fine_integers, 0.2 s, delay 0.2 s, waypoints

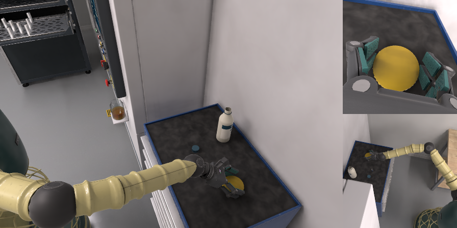R 1049 -536 989, 76 -25 -60, -32 -95 0, 87. Camera 621 -946 1888, 25 69 -68, 93 -36 -2
104864,-53579,98926,26586,-4363,13208,8743

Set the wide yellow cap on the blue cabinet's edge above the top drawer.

104851,-53605,102926,26608,-4257,13248,7691
